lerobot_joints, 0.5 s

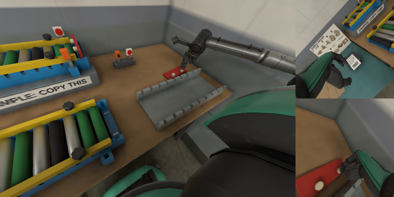R joints 60 93 -56 105 52 -68 73, 486 -546 896, 2 -4 -100, 64 -77 4, 0, tips 15 40 124, 24 50 126, 6 51 125, -10 40 66, -21 39 60. L joints 141 123 -85 108 97 -100 -23, 274 559 1063, 1 0 -100, -98 19 -1, 46, tips 15 -16 124, 24 -78 126, 7 -77 125, -10 -40 66, -22 -39 59. Torso joints 203. Base. Head -32 42. Camera 145 -44 1245, 50 -39 -77, -52 -85 9
{"right_j1.pos": 59.8, "right_j2.pos": 92.9, "right_j3.pos": -55.9, "right_j4.pos": 105.4, "right_j5.pos": 52.5, "right_j6.pos": -68.3, "right_j7.pos": 72.6, "right_grip.pos": 0, "right_thumb_x.pos": 15.2, "right_thumb_y.pos": 40.3, "right_thumb_z.pos": 124.5, "right_index_x.pos": 23.8, "right_index_y.pos": 50.4, "right_index_z.pos": 125.7, "right_middle_x.pos": 6.4, "right_middle_y.pos": 50.8, "right_middle_z.pos": 125.4, "right_ring_x.pos": -10.1, "right_ring_y.pos": 40.1, "right_ring_z.pos": 65.8, "right_little_x.pos": -21.1, "right_little_y.pos": 39.0, "right_little_z.pos": 59.8, "left_j1.pos": 140.6, "left_j2.pos": 122.5, "left_j3.pos": -84.6, "left_j4.pos": 107.8, "left_j5.pos": 97.4, "left_j6.pos": -100.3, "left_j7.pos": -22.6, "left_grip.pos": 48, "left_thumb_x.pos": 15.2, "left_thumb_y.pos": -16.3, "left_thumb_z.pos": 124.3, "left_index_x.pos": 24.4, "left_index_y.pos": -77.7, "left_index_z.pos": 125.8, "left_middle_x.pos": 6.5, "left_middle_y.pos": -77.0, "left_middle_z.pos": 125.1, "left_ring_x.pos": -9.7, "left_ring_y.pos": -40.0, "left_ring_z.pos": 66.0, "left_little_x.pos": -21.6, "left_little_y.pos": -38.7, "left_little_z.pos": 59.3, "t1.pos": 202.8, "forward.pos": 0.0, "left.pos": 0.0, "turn_left.pos": 0.0, "pan.pos": -32.0, "tilt.pos": 42.0}

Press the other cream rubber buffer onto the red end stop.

{"right_j1.pos": 59.7, "right_j2.pos": 92.6, "right_j3.pos": -56.0, "right_j4.pos": 104.8, "right_j5.pos": 52.3, "right_j6.pos": -67.9, "right_j7.pos": 72.4, "right_grip.pos": 0, "right_thumb_x.pos": 16.1, "right_thumb_y.pos": 54.6, "right_thumb_z.pos": 119.0, "right_index_x.pos": 21.8, "right_index_y.pos": 43.2, "right_index_z.pos": 122.5, "right_middle_x.pos": 5.5, "right_middle_y.pos": 43.5, "right_middle_z.pos": 121.3, "right_ring_x.pos": -10.0, "right_ring_y.pos": 40.0, "right_ring_z.pos": 60.4, "right_little_x.pos": -20.1, "right_little_y.pos": 40.1, "right_little_z.pos": 54.3, "left_j1.pos": 140.6, "left_j2.pos": 122.5, "left_j3.pos": -84.6, "left_j4.pos": 107.8, "left_j5.pos": 97.4, "left_j6.pos": -100.3, "left_j7.pos": -22.6, "left_grip.pos": 48, "left_thumb_x.pos": 15.4, "left_thumb_y.pos": -16.9, "left_thumb_z.pos": 124.3, "left_index_x.pos": 24.4, "left_index_y.pos": -77.8, "left_index_z.pos": 125.8, "left_middle_x.pos": 6.5, "left_middle_y.pos": -76.9, "left_middle_z.pos": 125.1, "left_ring_x.pos": -9.7, "left_ring_y.pos": -40.0, "left_ring_z.pos": 65.9, "left_little_x.pos": -21.3, "left_little_y.pos": -38.8, "left_little_z.pos": 58.6, "t1.pos": 202.8, "forward.pos": 0.0, "left.pos": 0.0, "turn_left.pos": 0.0, "pan.pos": -32.0, "tilt.pos": 42.0}
